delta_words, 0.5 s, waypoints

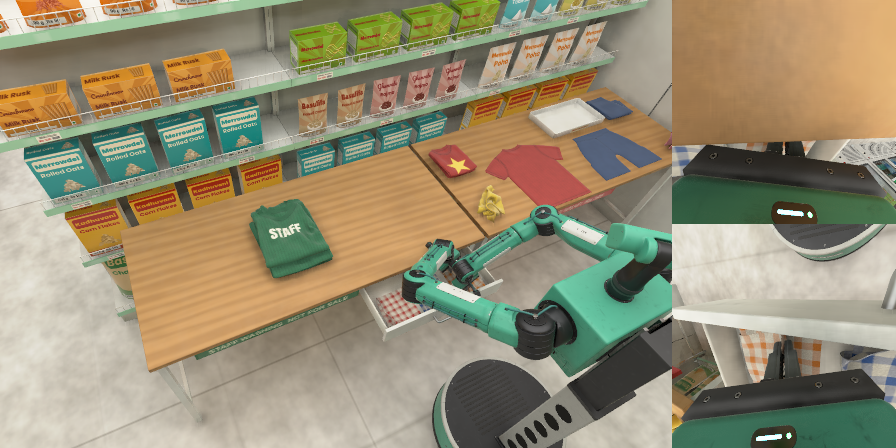R 652 1633 993, 36 91 19, -76 41 -51, 3. L 595 1631 1081, 40 91 9, 74 -39 55, 5. Base. Camera 2359, 3 77 63, 100 -4 0

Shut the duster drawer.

R left 6 near 3 tipleft 1 open 12 L left 6 down 1 near 2 tipleft 1 open 12 B500500500
